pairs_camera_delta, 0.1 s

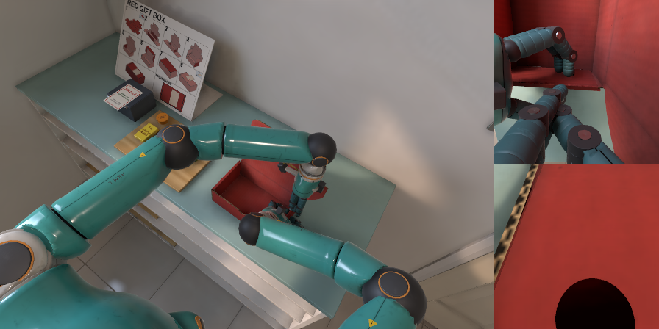R 126 154 869, 47 3 88, -75 -52 42, 5, tips 0 -13 128, 12 10 129, -12 10 127. L 147 106 808, -3 59 81, 59 -64 49, 0, tips 0 -24 142, 12 -18 157, -12 -23 157. Base. Camera 1645, 7 -56 -82

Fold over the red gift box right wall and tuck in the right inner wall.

R: position x=+0 y=+2 z=+4 rotation rx=-0.2 ry=+0.1 rz=+0.2 grip=-5 thumb thumb_x=+0 thumb_y=+8 thumb_z=-1 index index_x=+0 index_y=-7 index_z=-3 middle middle_x=+0 middle_y=-14 middle_z=-12 | L: position x=+1 y=+3 z=+4 rotation rx=+0.0 ry=+0.3 rz=+0.4 thumb thumb_x=+0 thumb_y=-14 thumb_z=-10 index index_x=+0 index_y=+6 index_z=-1 middle middle_x=+0 middle_y=+9 middle_z=-1 | base forward=+0 left=+0 turn_left=+0.0
